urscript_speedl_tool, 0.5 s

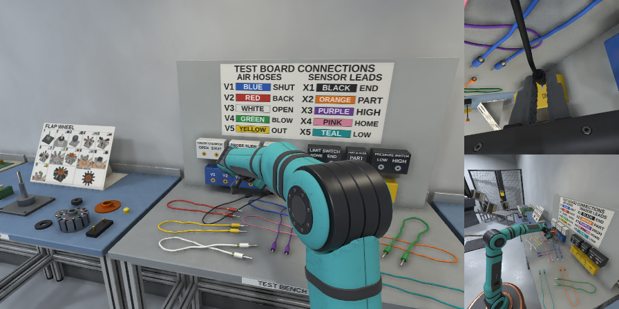R 152 468 938, 70 65 29, -39 0 92, 12. Base. Camera 563, 0 33 95, 100 1 0

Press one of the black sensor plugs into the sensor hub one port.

speedl(in_tool([-0.073, -0.080, 0.097, -0.48, -0.01, -0.41]), a=5)
rq_move(255)
set_base([0.000, 0.000, 0.000])
